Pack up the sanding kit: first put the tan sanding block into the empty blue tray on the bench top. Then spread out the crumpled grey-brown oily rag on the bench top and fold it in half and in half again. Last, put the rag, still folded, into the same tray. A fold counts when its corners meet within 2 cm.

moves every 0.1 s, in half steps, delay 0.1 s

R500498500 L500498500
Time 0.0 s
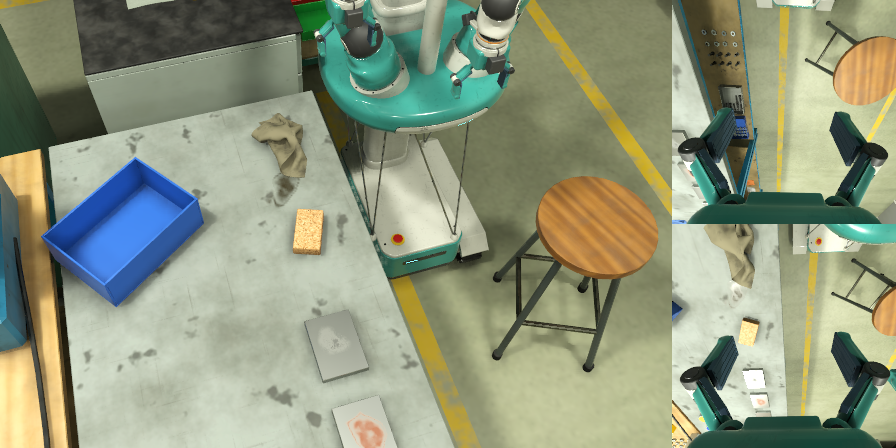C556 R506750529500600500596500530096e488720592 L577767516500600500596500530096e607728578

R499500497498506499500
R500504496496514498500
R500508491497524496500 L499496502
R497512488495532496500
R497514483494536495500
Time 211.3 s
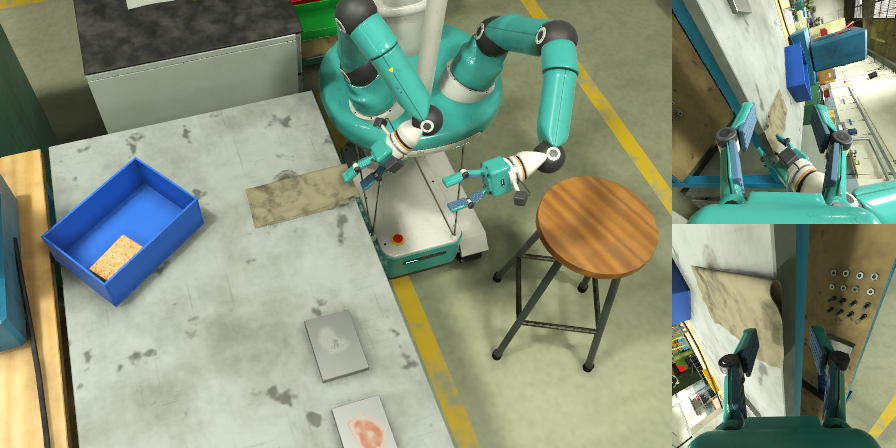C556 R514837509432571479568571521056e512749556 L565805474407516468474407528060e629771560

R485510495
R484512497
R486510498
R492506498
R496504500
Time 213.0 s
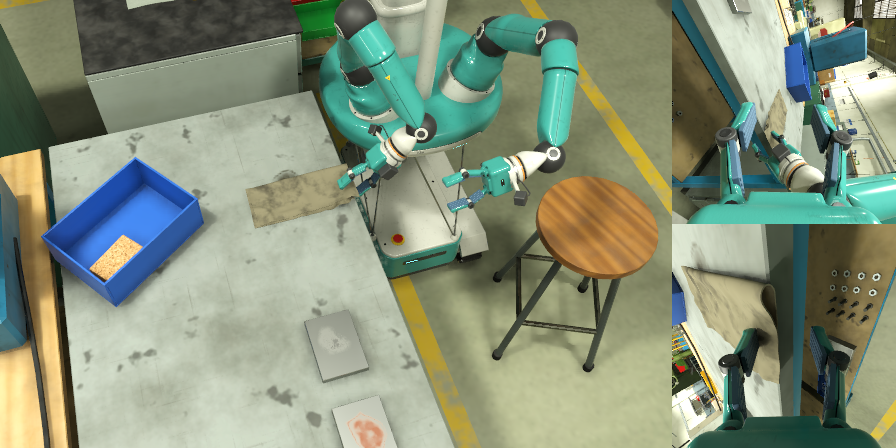C556 R511842507432571479568571521056e511751553 L565805474407516468474407528060e629771560

R513498506
R514498507
R513498506
R510498502
hold
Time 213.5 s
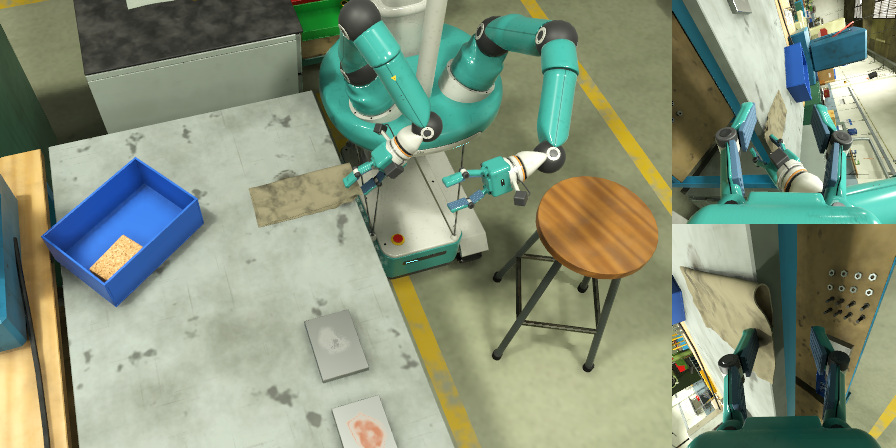C556 R515842509432571479567571521056e514751553 L565805474407516468474407528060e629771560

hold
R499498502
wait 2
R499492502499500502500
R501486503498500504503
R501486503496498509500
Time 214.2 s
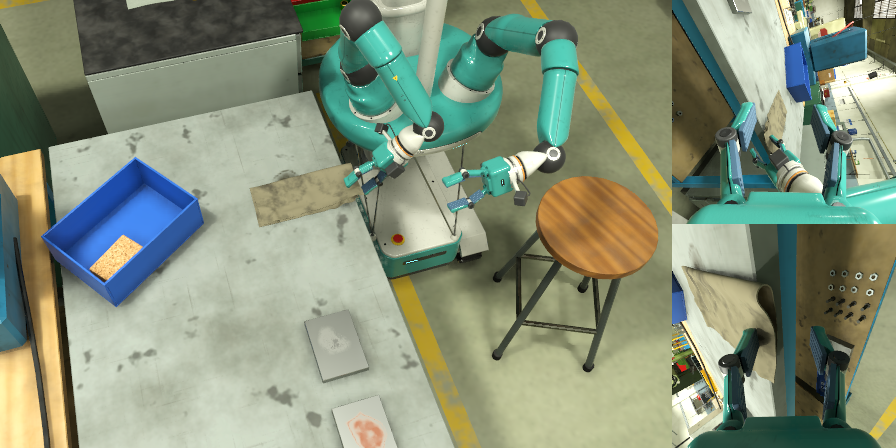C556 R515842509431570479567572521056e514751552 L565805474407516468474407528060e629771560

R500490500495498515494
R498492499493500523500 L500496500
R499492497492502527487 L500496500501498498500
R501494498491500529500
R500494500490500531493 L499496502498500499500
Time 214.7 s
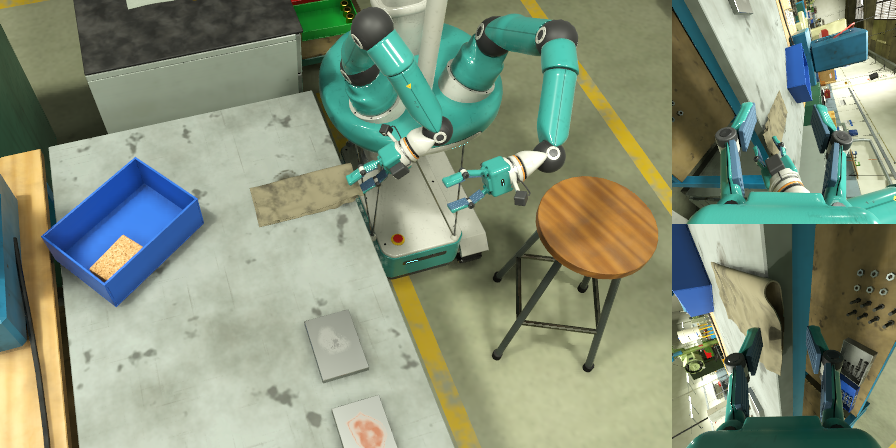C556 R515840508420554475552584516046e521753549 L565805474407517467473407527060e629771561

R499494502492500531500
R500492500492500531495
R498492499490500531500
R498496499491500529495
R497496501492500527500
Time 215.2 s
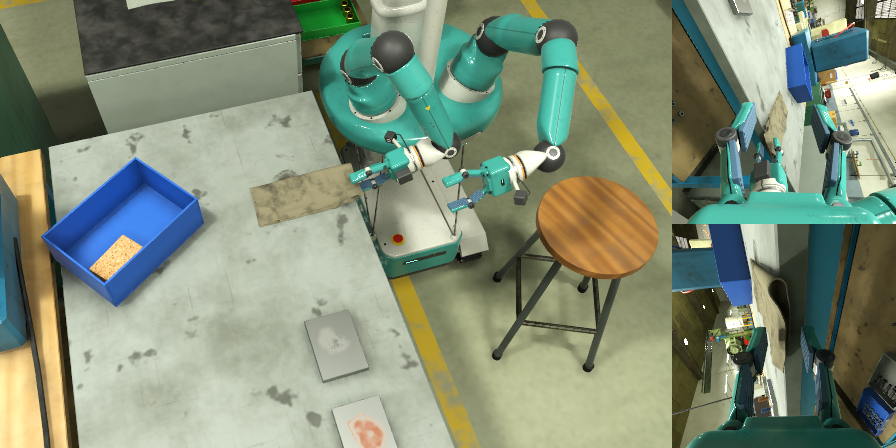C556 R515839508408526471525597508035e532762540 L565805474407517467473408528060e629771561

R497496501492500525500
R498496499495500520500
R499496502496500514500
hold
R499496502499500502503
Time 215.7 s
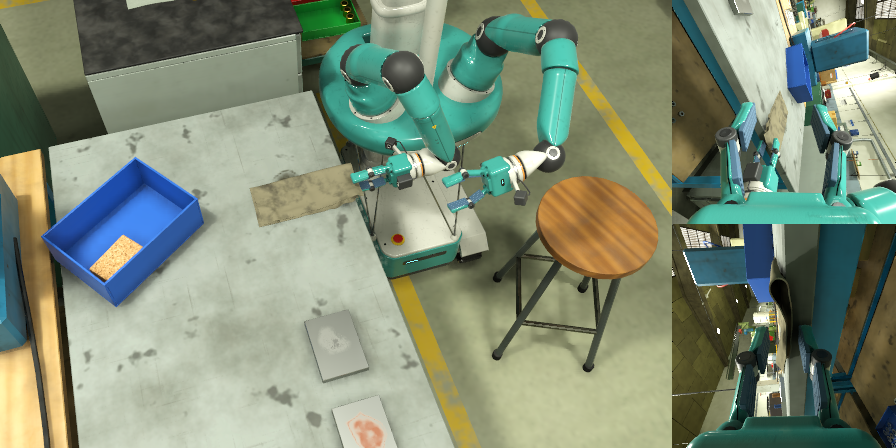C556 R515839508405507470507600502032e538770533 L565805474407517467473408528060e629771561

hold
hold
R500496500500500500495
hold
hold
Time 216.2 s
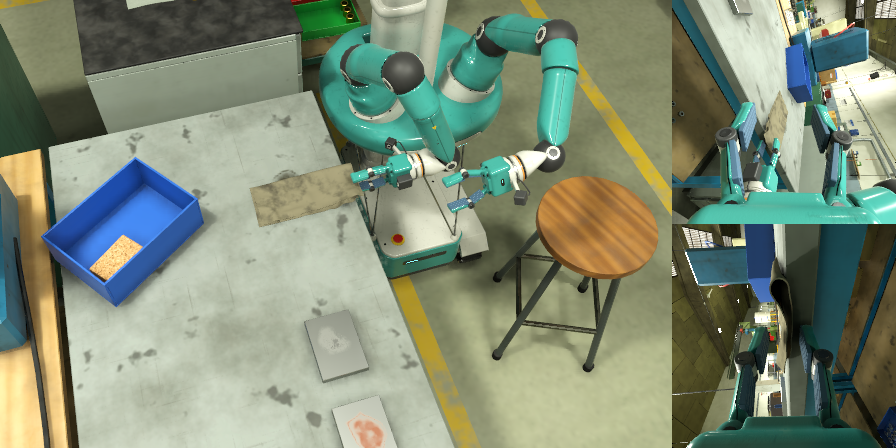C556 R515839508405507470507600502030e538771533 L565805474407517467473408528060e629771561

hold
R499498502500500500490
hold
hold
hold
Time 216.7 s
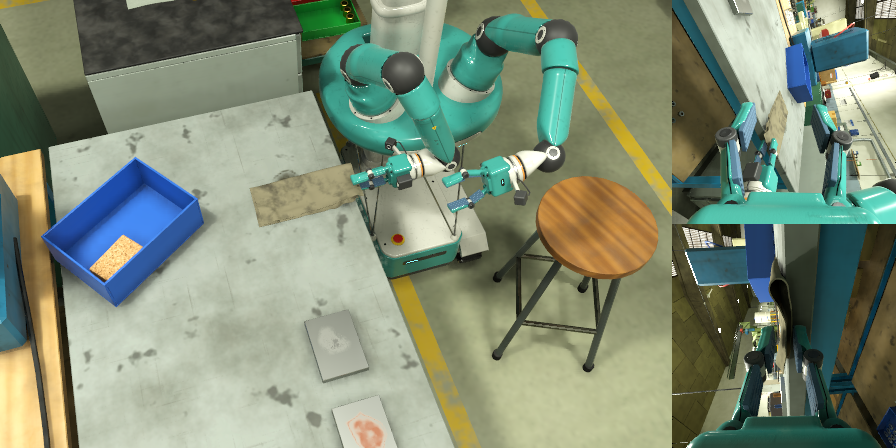C556 R515839508405507470507600502019e538771533 L565805474407517467473408528060e629771561

R499498502500500500492
hold
R497498501
hold
R500496500500500500494
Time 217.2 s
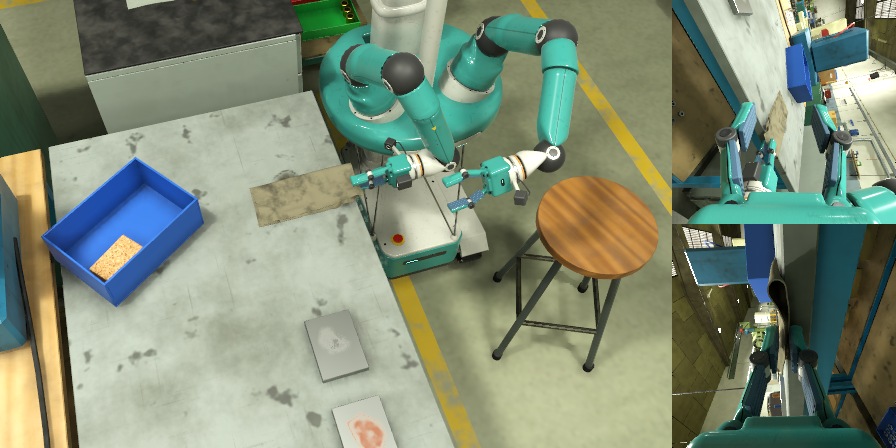C556 R515839508405507470506600502011e538771532 L565805474407517467473408528060e629771561

R500496500500500500494
hold
R499496502
hold
hold
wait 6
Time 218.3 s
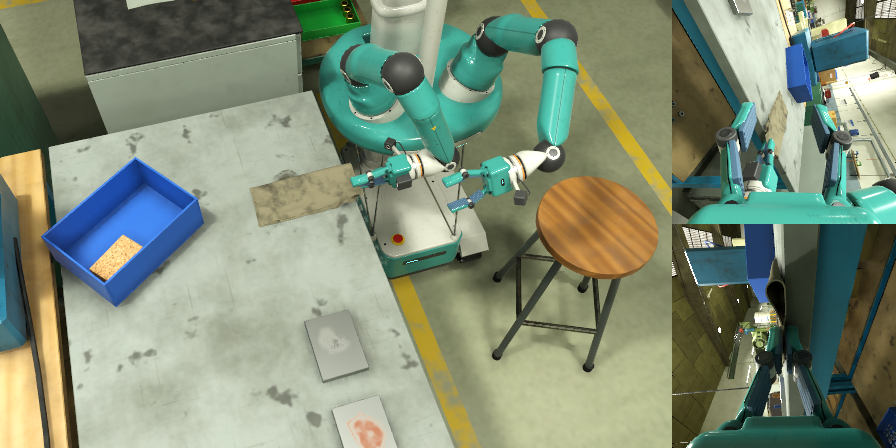C556 R515839508405507470506600502003e538771533 L565805474407517467473408528060e629771561

hold
hold
hold
hold
hold
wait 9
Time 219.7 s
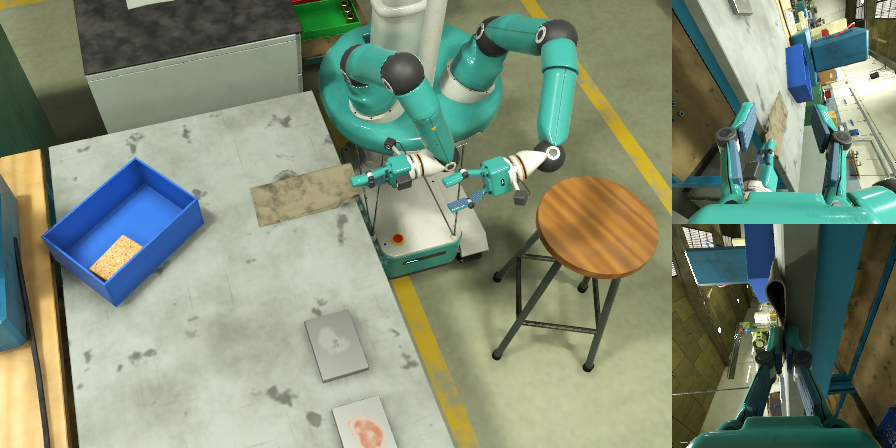C556 R515839508405507470506600502003e538771533 L565805474407517467473408528060e629771561

hold
hold
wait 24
R505492503501500494500
R513486506503500488500
R516480508505500485500
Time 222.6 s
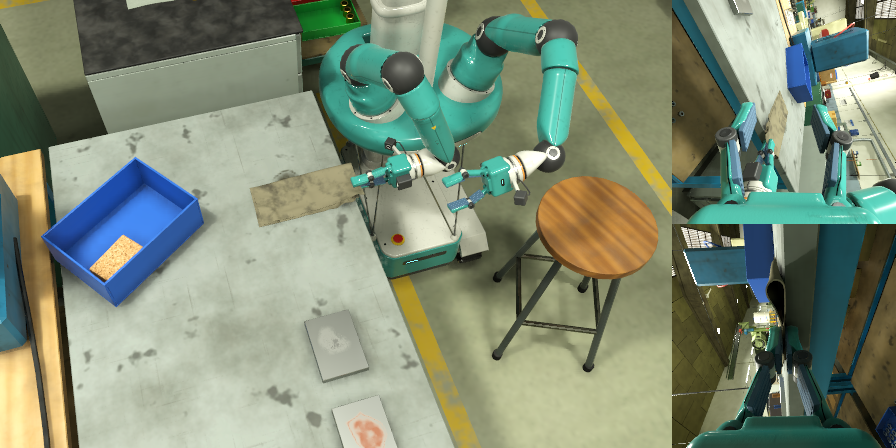C556 R515839508405509470508600502003e538770533 L565805474407517467473408528060e629771561

R516478508506500483500
R514478507505500480500
R515476505506500478500
R514474504506500478500
R512474503505500480500
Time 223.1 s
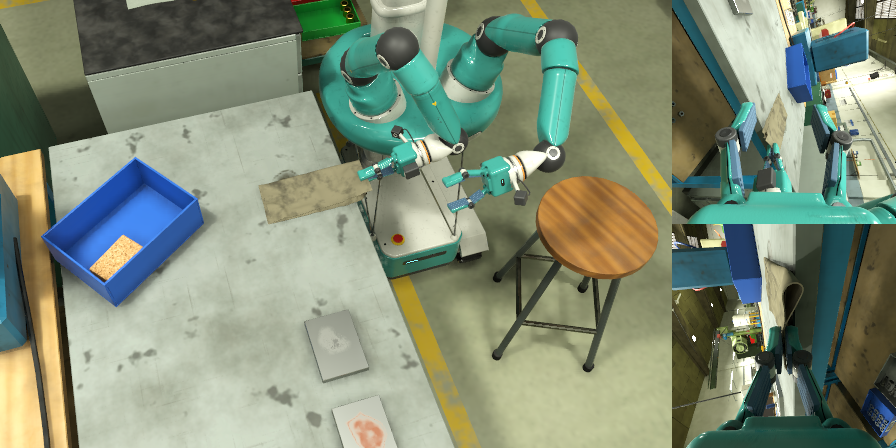C556 R520834510408526471525596508003e534760542 L565805474407517467473408528060e629771561

R511476505507500481500
R513476506508500479500
R513474506506500478500
R513474506505500480500
R513472506505500480500
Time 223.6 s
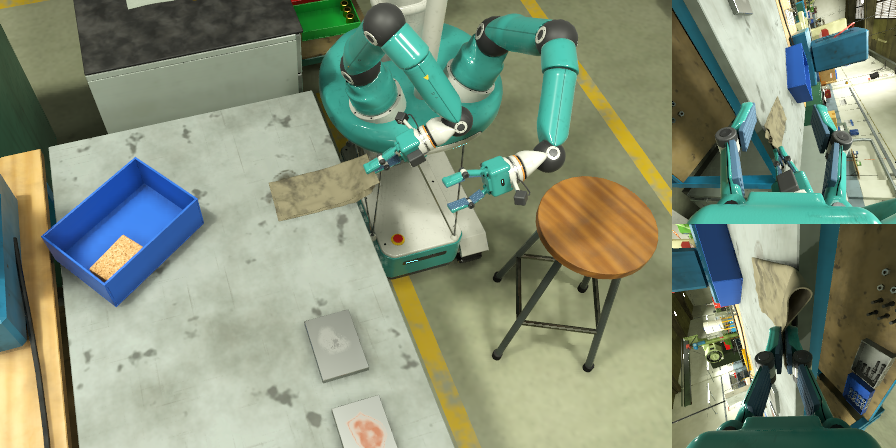C556 R523828511415546473544589514003e526752552 L565805474407517467473408528060e629771561

R514470504505500480500
R512470503507502481500
R512470503507502481500
R511472505505500480500
R509476504503498484500
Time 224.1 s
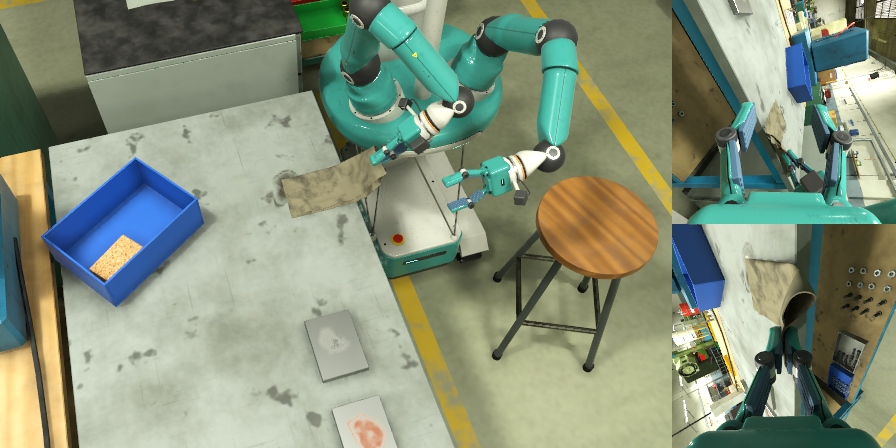C556 R527820512425562477559578519003e519747559 L565805474407517467473408528060e629771561

R505480503503500488500
R504484502503500493500
R501490503502500496500
hold
hold
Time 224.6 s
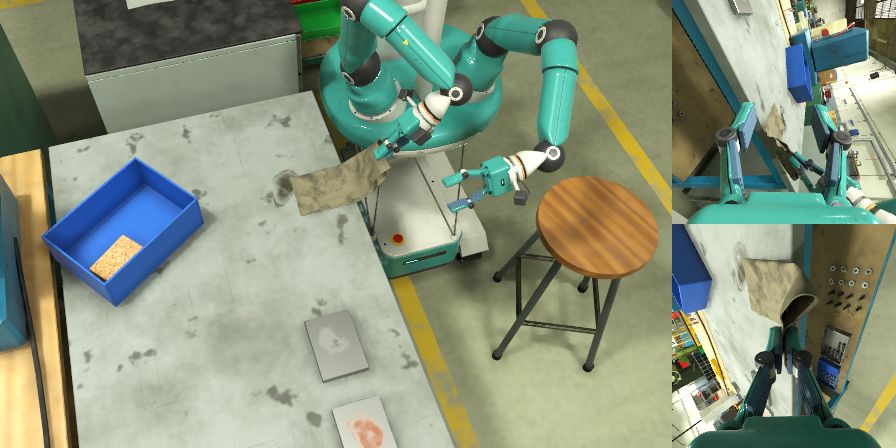C556 R528816512432570479567571521003e515746563 L565805474407517467473408528060e629771561

hold
R499488502502500492500
R499476502504500486500
R500468500505500480500
R503468499508500475500
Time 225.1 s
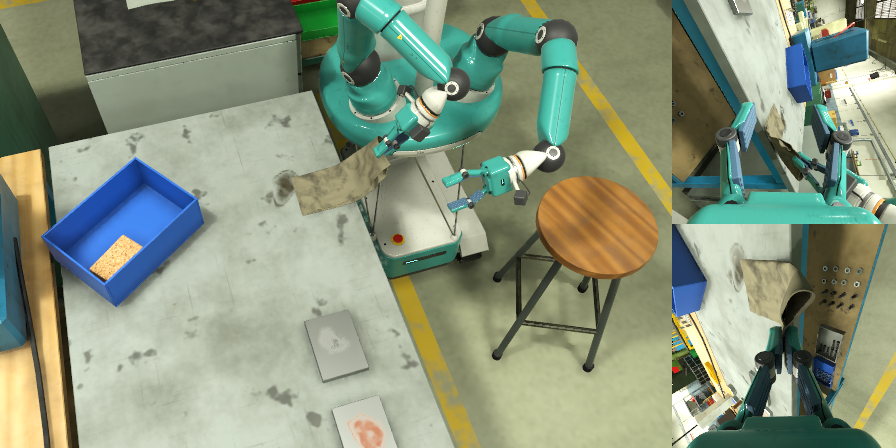C556 R528813513437575480572566523003e512745565 L565805474407517467473408528060e629771561

R504470500508500475500
R501474503508500475500
R495478502508500475500
R487480498508500475500
R480484495508500473500
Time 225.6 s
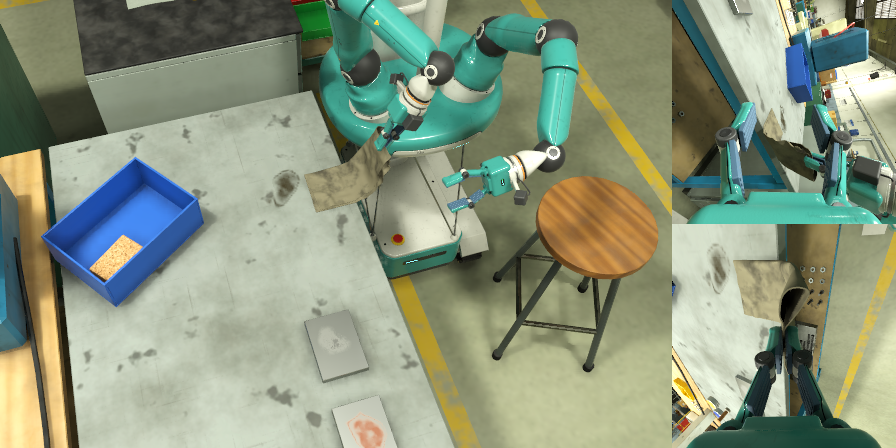C556 R528807512458590487586544527003e504744571 L565805474407517467473408528060e629771561

R475488492508500473500
R475490492508500475500
R477490493508500475500
R478492494506500474500
R478494494506502474500
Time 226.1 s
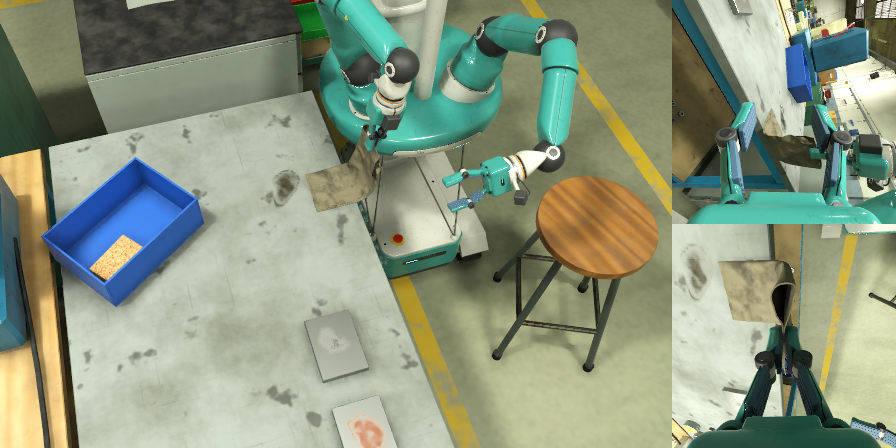C556 R522805510482598494594519530003e497744575 L565805474407517467473408528060e629771561

R477494493508500475500
R477494493508500475500
R477496493508500475500
R477498493508500475500
R478498494508500475500
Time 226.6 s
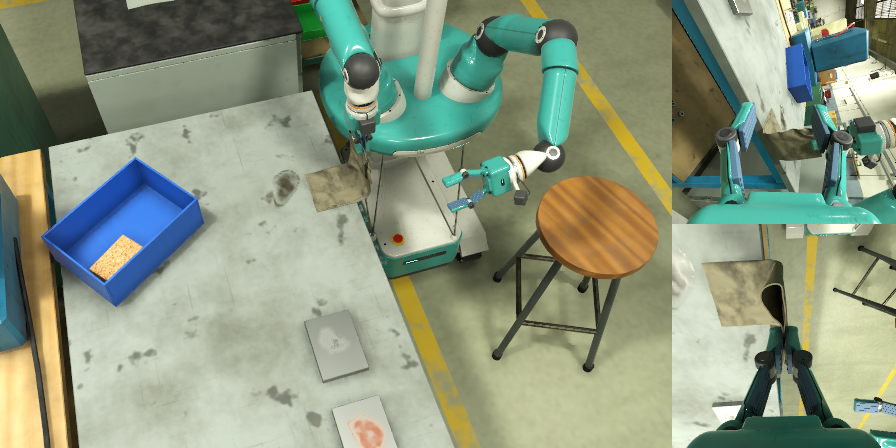C556 R515804508507600502595493530003e493745577 L565805474407517467473408528060e629771561

R478500494508500475500
R477502493507500477500
R475504492507500477500
R474506494508500475500
R474508494508500473500
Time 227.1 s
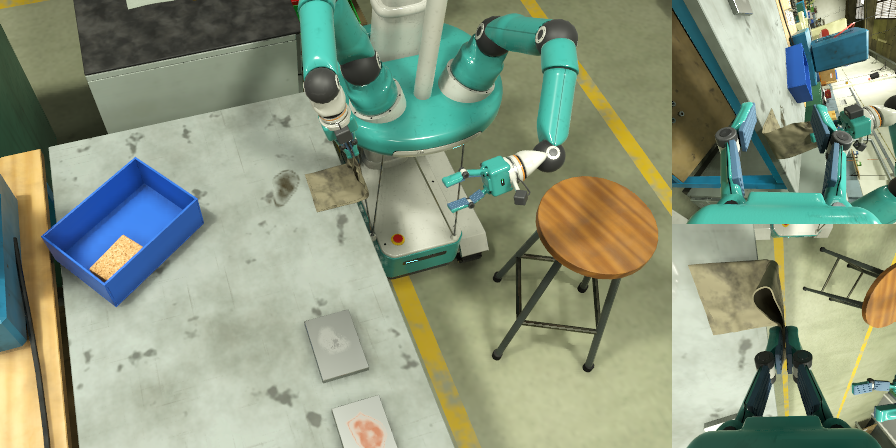C556 R509806506530595509591468528003e491747573 L565805474407517467473408528060e629771561

R474510494508500475500
R474514494507500477500
R477514493509500477500
R480512495507500481500
R482510496505500485500
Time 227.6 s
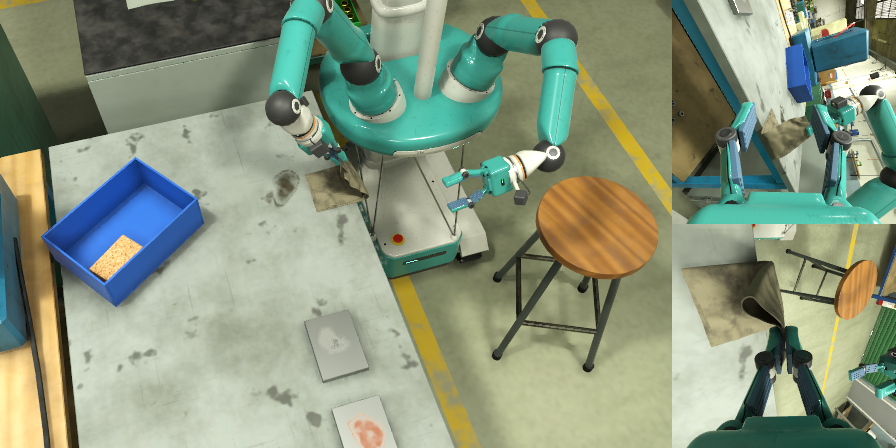C556 R502810504551584516580446525003e487751565 L565805474407517467473408528060e629771561

R486508496503500488500
hold
hold
R499496502
hold
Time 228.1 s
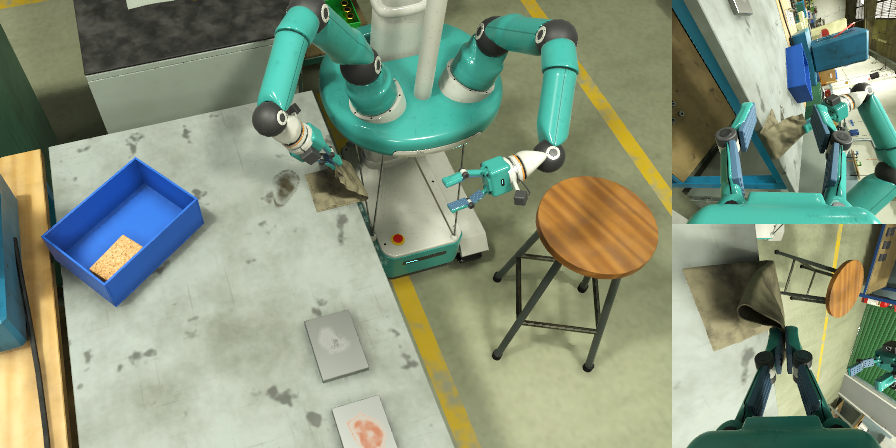C556 R500812503557580518577440524003e485754561 L565805474407517467473408528060e629771561

hold
hold
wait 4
R494502499500500496500
R487508498502500490500
R482514496504500486500
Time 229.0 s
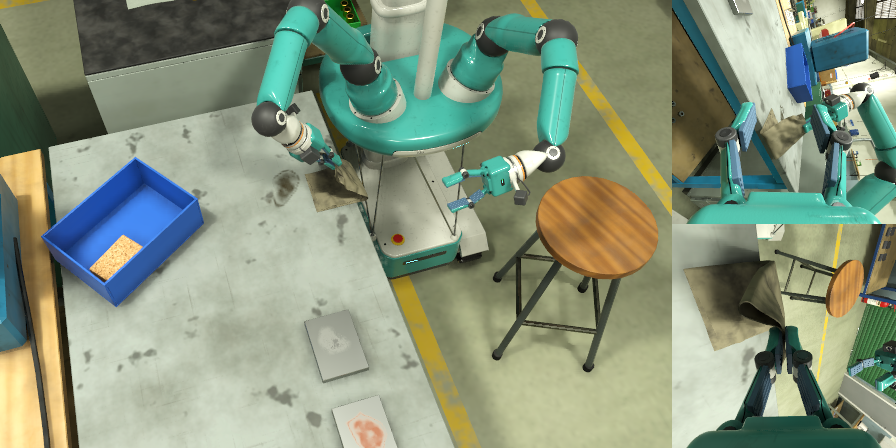C556 R499812503558580518576439524003e485754561 L565805474407517467473408528060e629771561

R478520494504500486500
R478522494504500486500
R482522496505500485500
R483522494504500486500
R482524496504500486500
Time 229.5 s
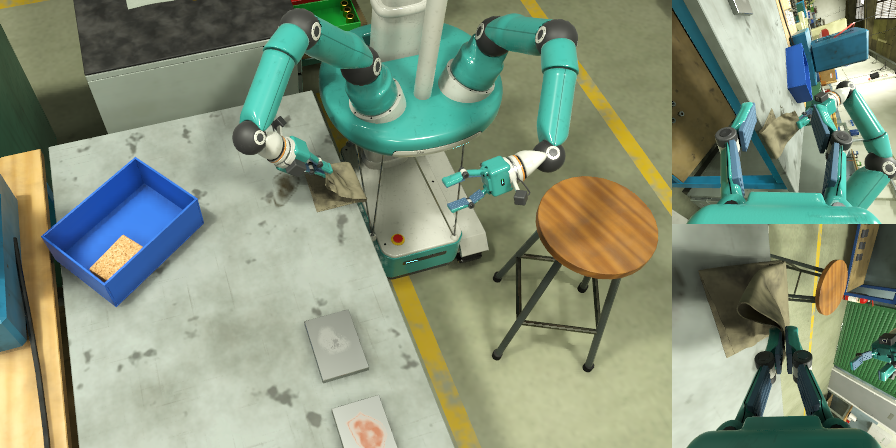C556 R494818501568570521567429521003e480761554 L565805474407517467473408528060e629771561

R482526496504500486500
R484526497503500488500
R488524497502500490500
R491522500502500490500
R493518501502500492500
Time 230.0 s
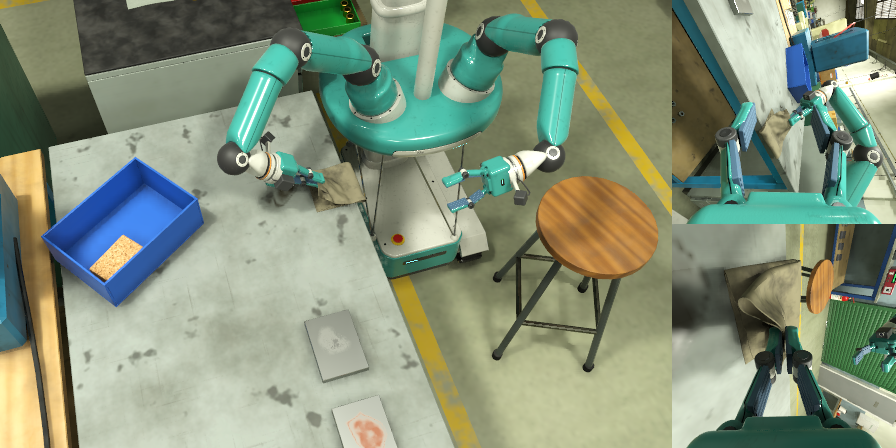C556 R490826499576561524558421518003e475769548 L565805474407517467473408528060e629771561

R496512500
hold
R500498500500500500500
hold
hold
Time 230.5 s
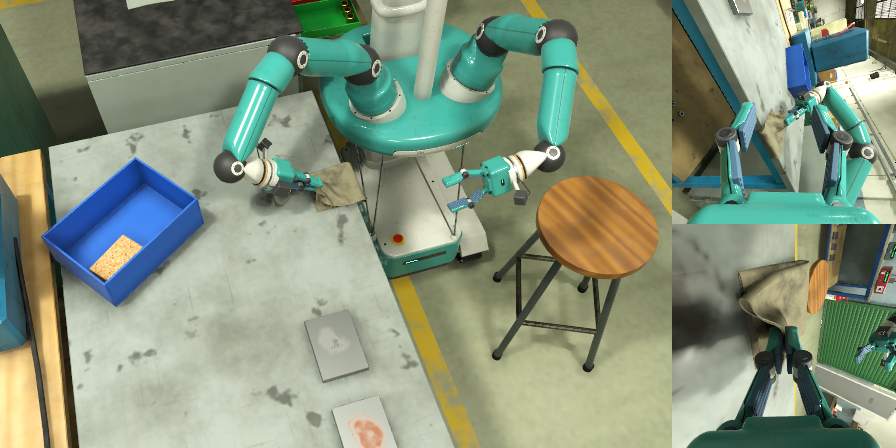C556 R489829499578558524555418517003e473771546 L565805474407517467473408528060e629771561

R501500503501502498500
R501504503501504498500
R503506504501504498500
R505506503499504497500
R505504503
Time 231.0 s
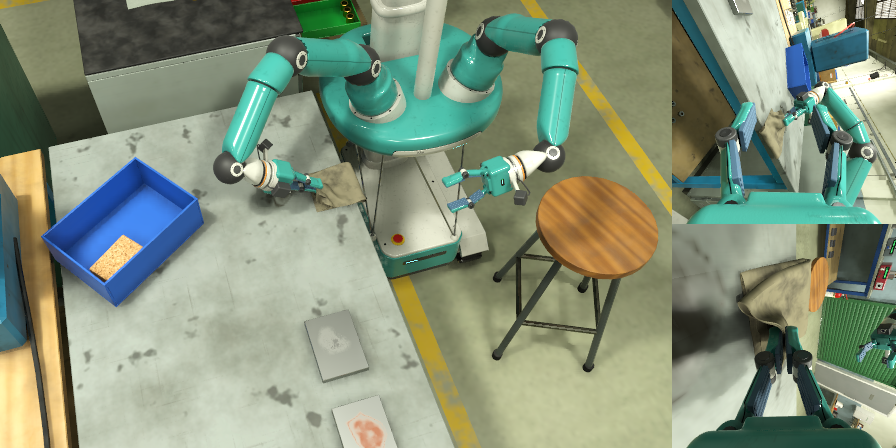C556 R489831500579557523555418515003e473771546 L565805474407517467473408528060e629771561

R502500501
R502498501
hold
hold
hold
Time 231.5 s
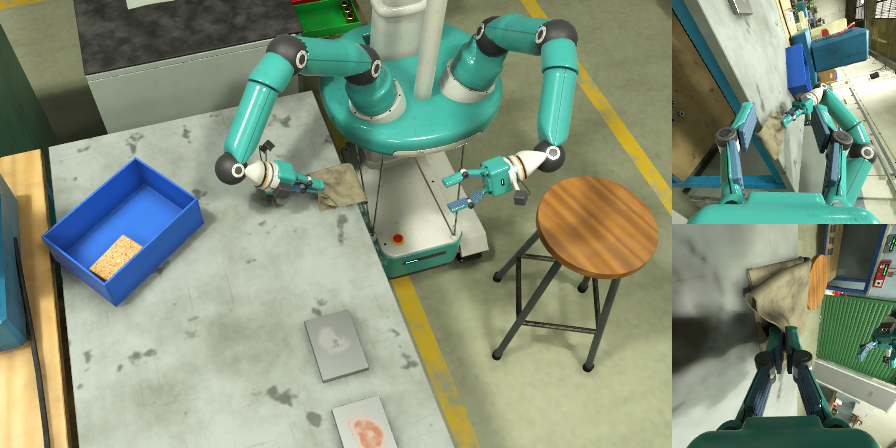C556 R490832500580556522554417515003e473771547 L565805474407517467473408528060e629771561

R501500503
R501506503
R501506503
R502504501
hold
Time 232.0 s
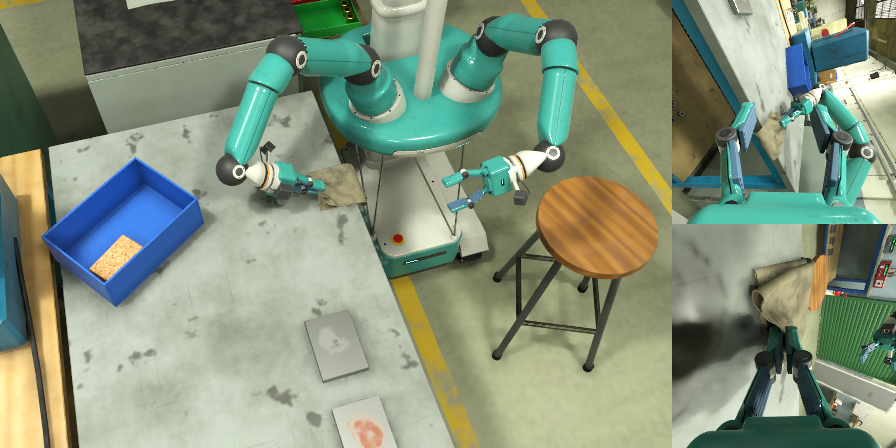C556 R490834500580556522554417515003e473771547 L565805474407517467473408528060e629771561

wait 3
R499498502
hold
R499498502
R499500502
hold
hold
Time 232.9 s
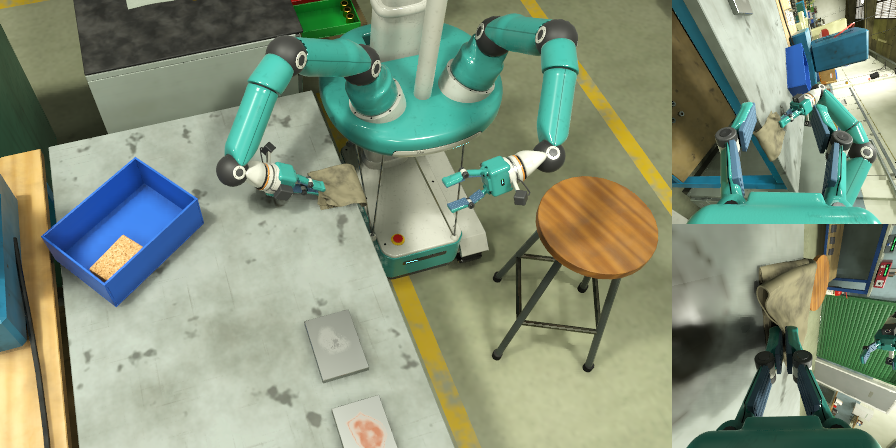C556 R490834500580556522554417515003e473772546 L565805474407517467473408528060e629771561

R500498500
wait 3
R501498503
hold
R499500502
hold
hold
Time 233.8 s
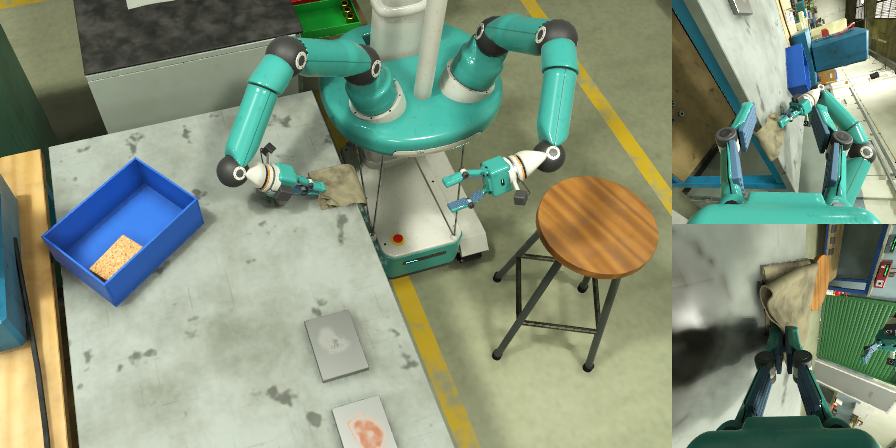C556 R490835500580556522554417515003e473772546 L565805474407517467473408528060e629771561

hold
hold
R500500500
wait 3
R496500500
R492500498
R488500497
R486500498
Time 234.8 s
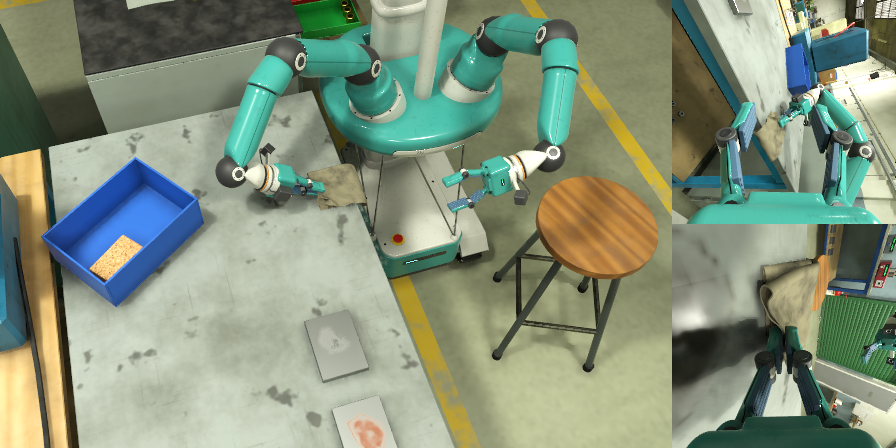C556 R490835500580556522554417515003e472773546 L565805474407517467473408528060e629771561

R484500497
R484500497
R484500497
R485500495
R488500497
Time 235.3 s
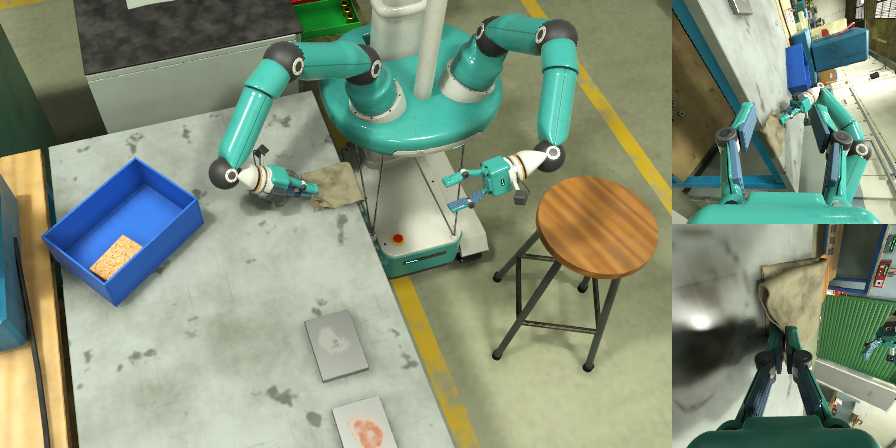C556 R486835499580556522554417515003e471775545 L565805474407517467473408528060e629771561

R490500498
hold
R497500501
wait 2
R500492500
R503486499502502501500
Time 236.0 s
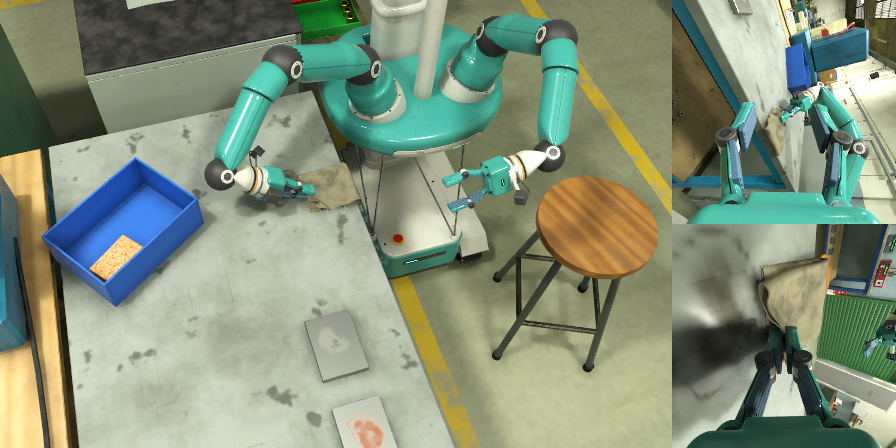C556 R484835498580556522554417515003e470776544 L565805474407517467473408528060e629771561

R505484498
R508484497
R508488497
R510494498
R507498499
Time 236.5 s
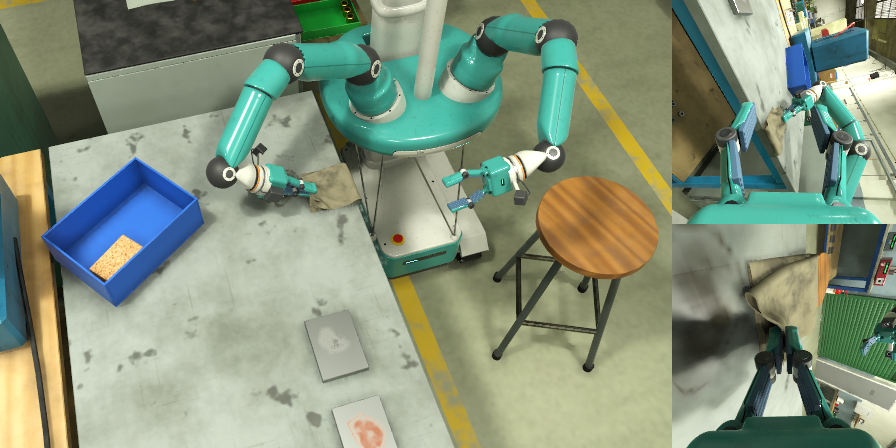C556 R485832497580556521554417514003e471775544 L565805474407517467473408528060e629771561

R504500500
hold
R502498501
hold
hold
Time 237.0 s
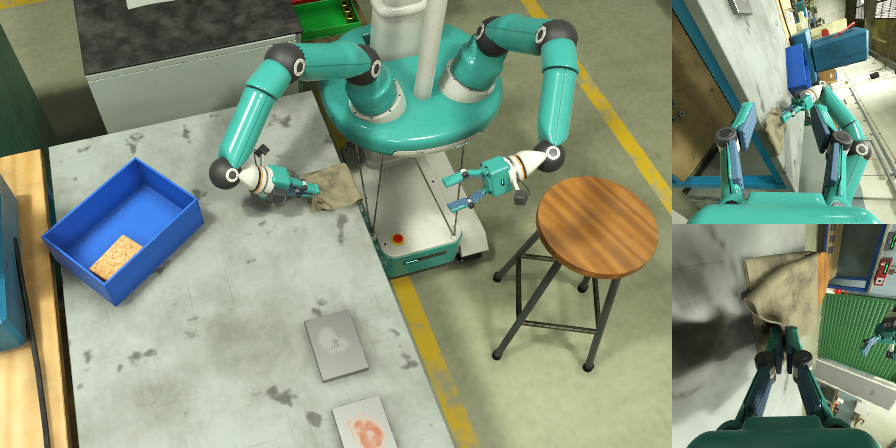C556 R487833497580556521554417514003e472775544 L565805474407517467473408528060e629771561

R499496506500504500500
R498496510500508500500
R497496512500508500500
R498498510500508500500
hold
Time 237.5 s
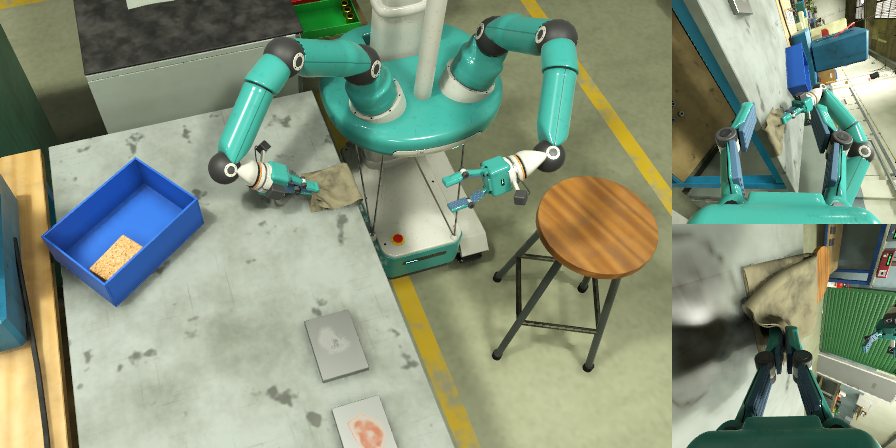C556 R487833499581556517555417511003e471773547 L565805474407517467473408528060e629771561

hold
hold
R501490503
R503482504
R505478504
R506476507
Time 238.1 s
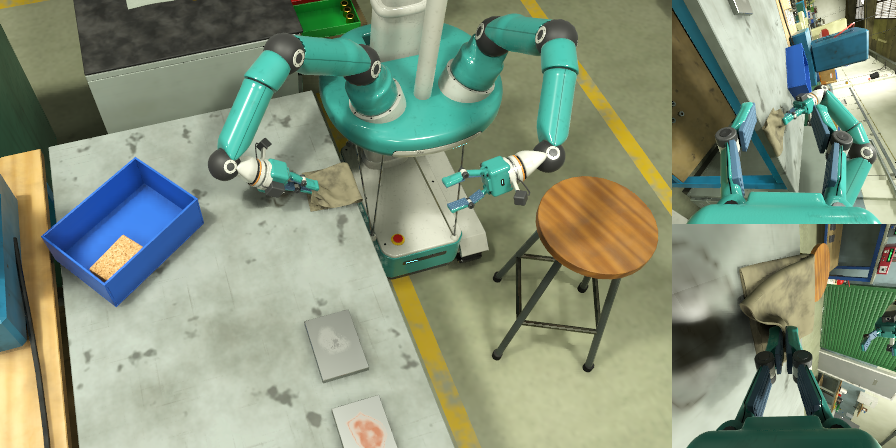C556 R487831499581556516555417510003e472771548 L565805474407517467473408528060e629771561

R506478507
R506482505
hold
hold
hold
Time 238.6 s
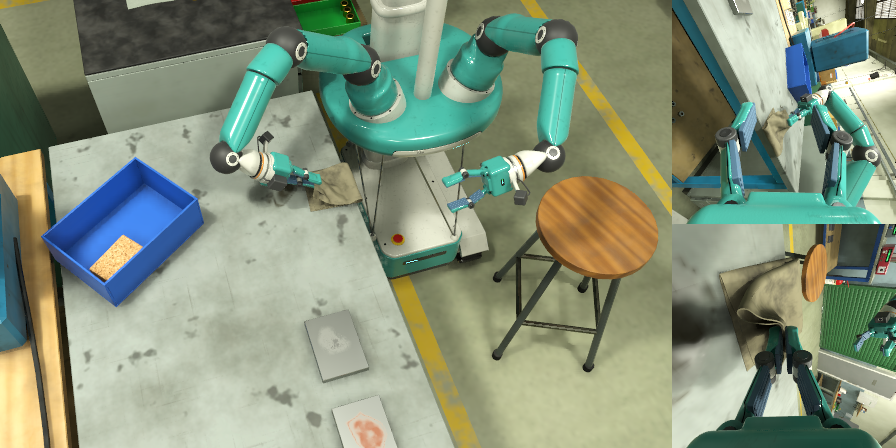C556 R488827500581556516555417511003e473768550 L565805474407517467473408528060e629771561

R498502499
R495508497
R492514498
R492516498
R493514497501498498500
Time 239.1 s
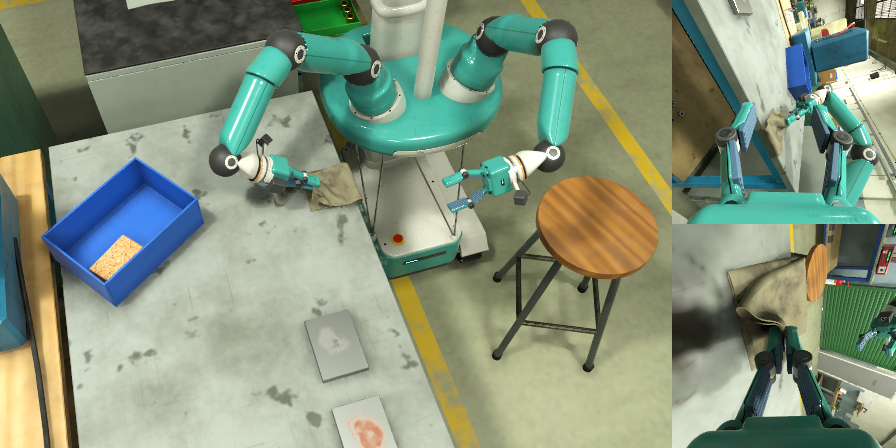C556 R487830500581556516555417510003e472770549 L565805474407517467473408528060e629771561

R493514497
R494512499499498497500
R496508500
R497502501500500500500
hold
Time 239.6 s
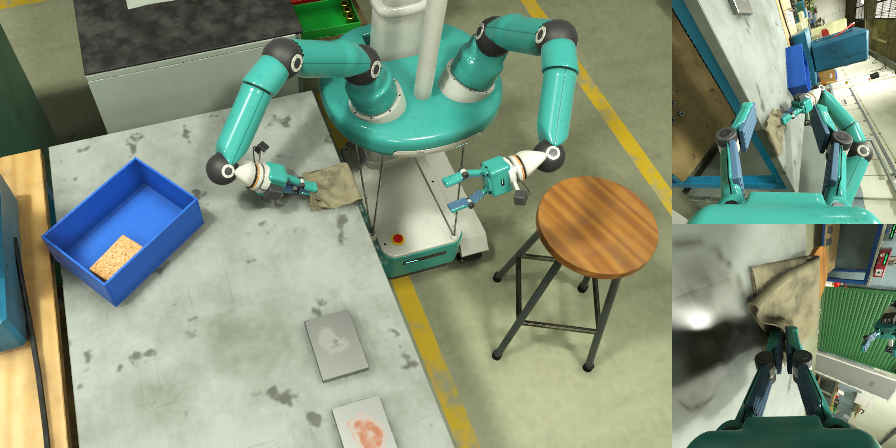C556 R486834499582555518553416511003e470774546 L565805474407517467473408528060e629771561

hold
hold
R500494500500500500506
R499492502500500500511
R499490502
R497490501500500500512
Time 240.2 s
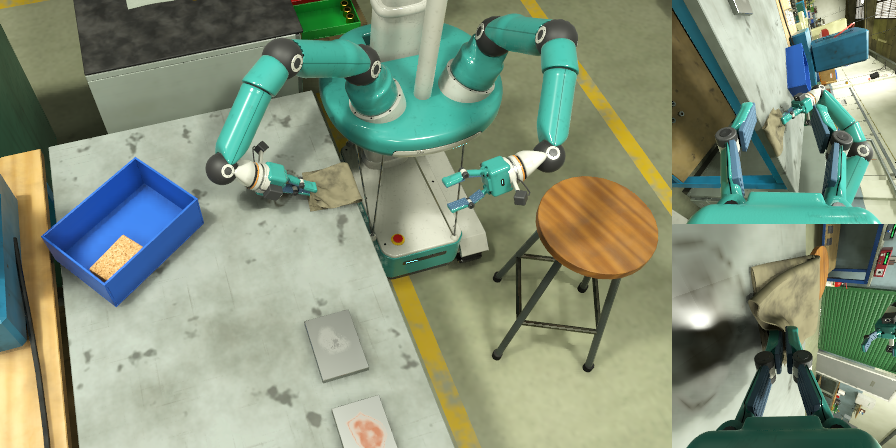C556 R485833499582555518554416511005e470774547 L565805474407517467473408528060e629771561

R494490499
R487492498
R481494498
R478496496
R477496493
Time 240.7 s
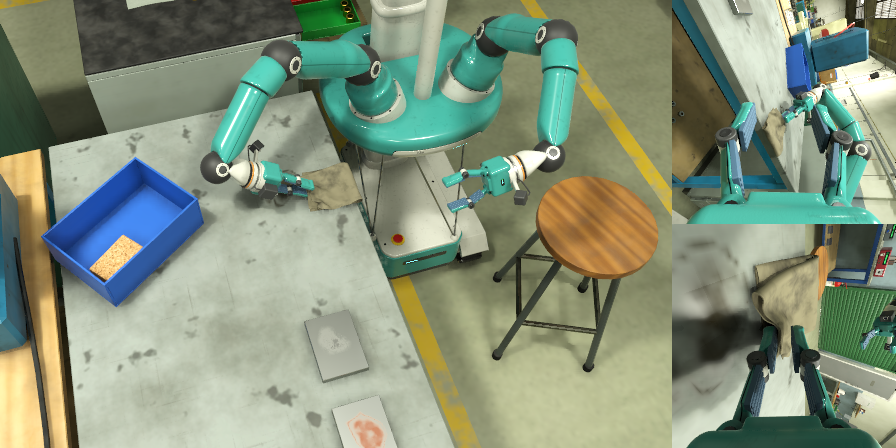C556 R482832498582555518554416511015e470775546 L565805474407517467473408528060e629771561

R476492491500500500505
R478486490497496505500
R484480492496490514506
R488474492494486522500
R489472490492484525503
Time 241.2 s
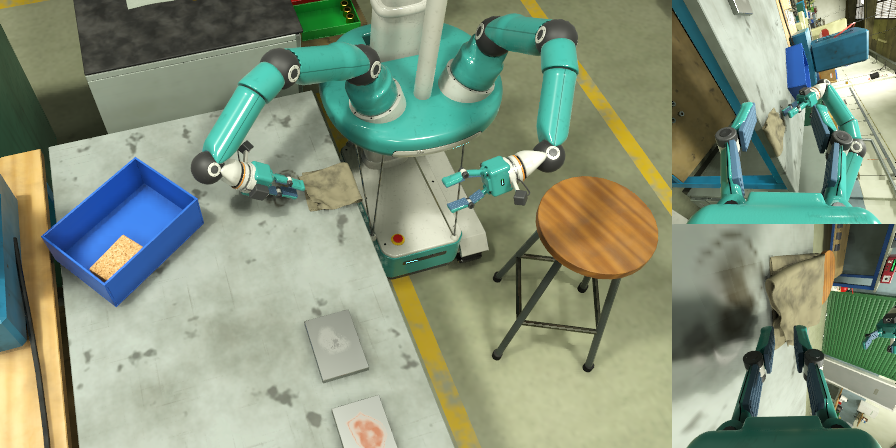C556 R476829496577561520559421516021e469778543 L565805474407517467473408528060e629771561

R494474490491482524500
R500476491489480523503
R506478492489480523500
R511480492489480523500
R513482491487478523500
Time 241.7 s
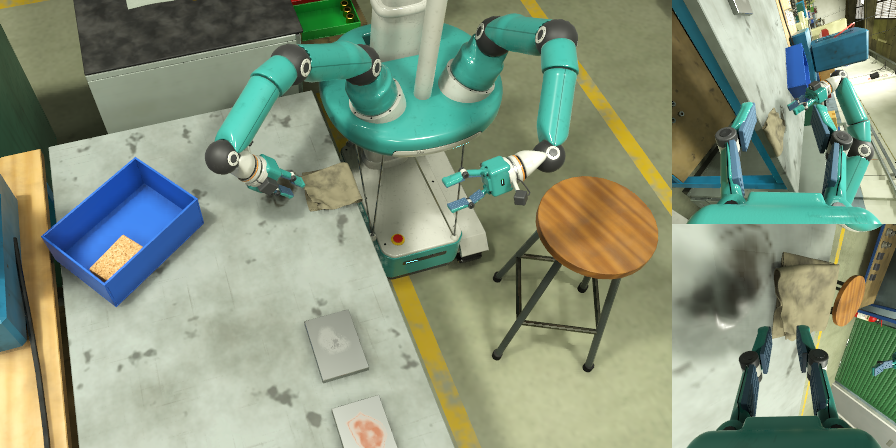C556 R476823493556579525571438534027e475774542 L565805474407517467473408528060e629771561

R515484492487478523505
R514484493487480523500
R512486497487480523503
R514490498485480522500
R514494498486480520500
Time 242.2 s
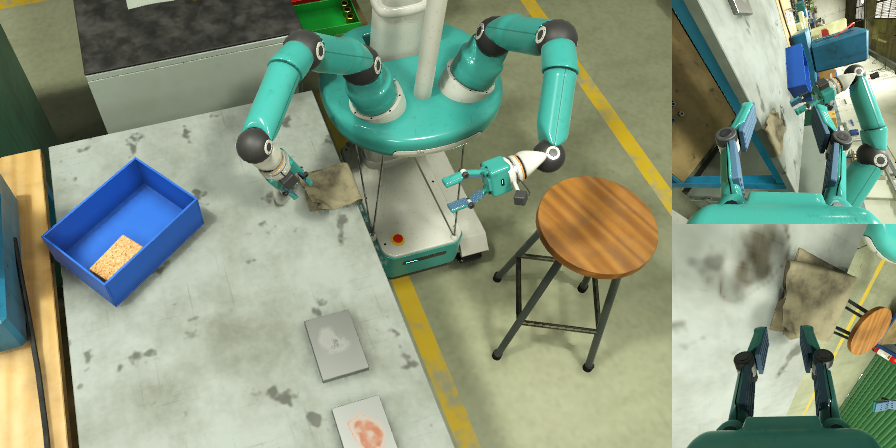C556 R480820491533592524573460556034e482766545 L565805474407517467473408528060e629771561

R514494498482480518500
R514496498480478515503
R513496500480478515500
R513498500480478515500
R514498498480478515500
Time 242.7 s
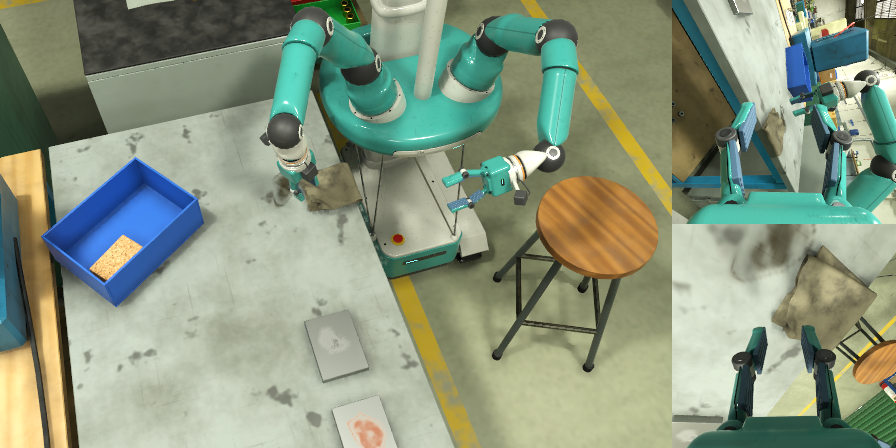C556 R484820490513598511564483575037e488757553 L565805474407517467473408528060e629771561

R514498498481480513500
R513498500481482511500
R513498502484484510506
R510498502487486509500
R508496502490490506500
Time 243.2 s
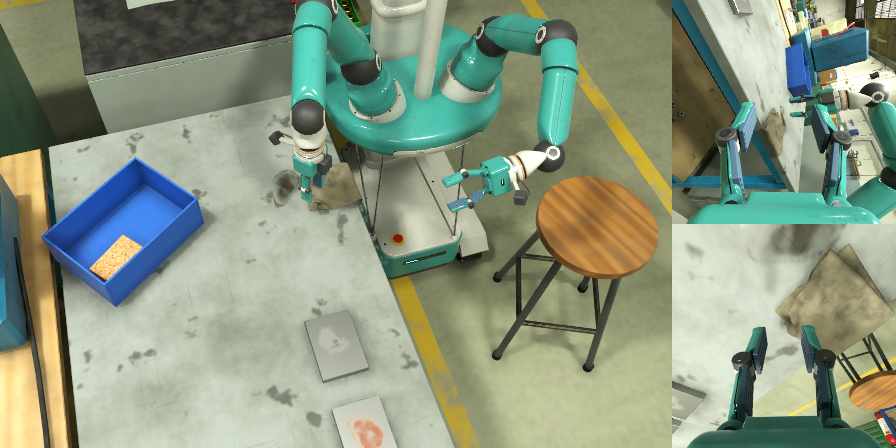C556 R488821489501600496550503587039e490751562 L565805474407517467473408528060e629771561

R504496502495496502497
hold
R499496502500500500500
R499496502500500500507
R500496500
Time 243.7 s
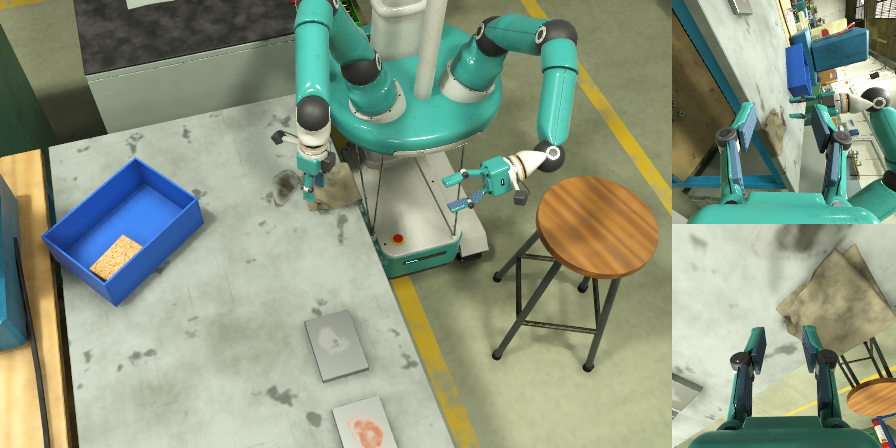C556 R489821490500600492547507588040e490750565 L565805474407517467473408528060e629771561

hold
hold
hold
R504498502500508500503
R506500501500516500497
R510502498501522498500
